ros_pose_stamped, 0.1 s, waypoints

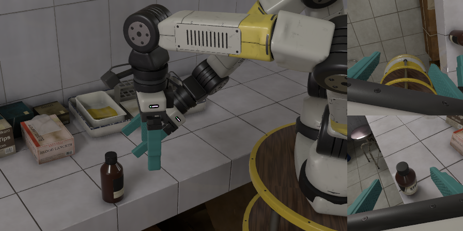R 598 126 167, 70 38 -60, 48 -88 0, 100. L 502 343 290, 0 -1 -100, 34 -94 1, 100. Camera 313 1186 841, 15 -87 -48, -98 -17 2
right_pose: {position: {x: 0.5976, y: 0.1258, z: 0.1672}, orientation: {x: -0.867, y: -0.221, z: -0.434, w: 0.111}}
right_gripper: {position: 0.0999}
left_pose: {position: {x: 0.5016, y: 0.3433, z: 0.2899}, orientation: {x: 0.985, y: 0.173, z: -0.002, w: 0.003}}
left_gripper: {position: 0.1000}

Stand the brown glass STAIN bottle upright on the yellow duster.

right_pose: {position: {x: 0.6078, y: 0.1348, z: 0.1379}, orientation: {x: -0.867, y: -0.221, z: -0.434, w: 0.111}}
left_pose: {position: {x: 0.5012, y: 0.3431, z: 0.2899}, orientation: {x: 0.985, y: 0.172, z: -0.002, w: 0.004}}
